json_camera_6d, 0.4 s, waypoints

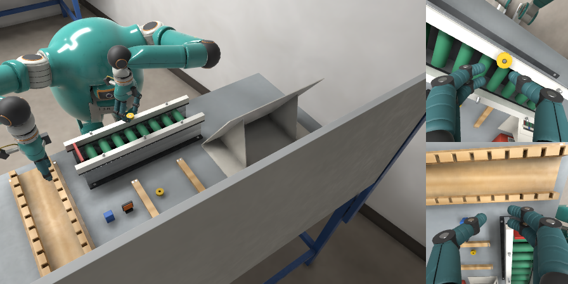R -485 83 963, -5 67 74, -56 -63 53, 31, tips 0 -25 145, 12 24 146, -12 24 146. L -294 -103 1180, -5 65 76, 48 -65 59, 35, tips 0 27 145, 12 -26 147, -12 -25 146. Base. Camera 984, 5 -66 -75
{"right": {"position": [-0.485, 0.083, 0.963], "rotation": [-0.827, 0.393, -0.403, -0.561, -0.634, 0.533], "gripper": 0.031, "thumb": [0.000, -0.025, 0.145], "index": [0.012, 0.024, 0.146], "middle": [-0.012, 0.024, 0.146]}, "left": {"position": [-0.294, -0.103, 1.180], "rotation": [-0.874, -0.396, 0.281, 0.483, -0.649, 0.588], "gripper": 0.035, "thumb": [0.000, 0.027, 0.145], "index": [0.012, -0.026, 0.147], "middle": [-0.012, -0.025, 0.146]}, "base": [0.000, 0.000, 0.000]}

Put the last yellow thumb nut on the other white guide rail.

{"right": {"position": [-0.484, 0.083, 0.963], "rotation": [-0.827, 0.393, -0.402, -0.561, -0.634, 0.533], "gripper": 0.032, "thumb": [0.000, -0.025, 0.146], "index": [0.012, 0.024, 0.146], "middle": [-0.012, 0.023, 0.146]}, "left": {"position": [-0.271, -0.070, 1.152], "rotation": [-0.958, 0.183, -0.222, -0.283, -0.732, 0.620], "gripper": 0.035, "thumb": [0.000, 0.027, 0.145], "index": [0.012, -0.026, 0.147], "middle": [-0.012, -0.026, 0.146]}, "base": [0.000, 0.000, 0.000]}
